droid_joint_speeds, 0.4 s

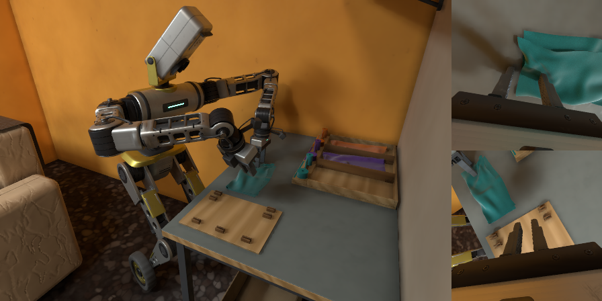R joints 96 28 -87 77 115 -73 -42, 524 -35 906, 1 53 -85, 100 -2 0, 18. L joints 109 65 -123 127 88 -70 77, 341 247 756, 1 -5 -100, 30 -95 5, 46. Torso joints 260. Base. Camera 992 -586 1321, -65 63 -44, 70 72 -1

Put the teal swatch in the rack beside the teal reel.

[0.00, 0.00, 0.00, -0.01, 0.00, 0.00, 0.00, 0.84, -0.04, -0.01, -0.01, -0.01, -0.04, 0.04, 0.00, 0.58, 0.000, 0.000, 0.000, 0.000]
